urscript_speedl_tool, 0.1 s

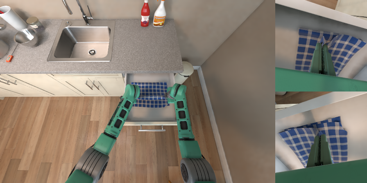R 240 789 251, 0 99 15, 0 15 -99, 3. L -32 790 248, 0 99 15, 0 -15 99, 3. Base. Head 0 69. Camera 849, 0 93 36, 100 0 0

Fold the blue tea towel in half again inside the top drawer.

speedl(in_tool([0.005, 0.073, 0.062, 0.00, 0.00, 0.00]), a=5) # right
rq_move(255) # right
speedl(in_tool([0.005, -0.080, 0.060, 0.08, -0.01, 0.05]), a=5) # left
rq_move(243) # left
set_base([0.000, 0.000, 0.00])
set_head([0.00, 0.00])
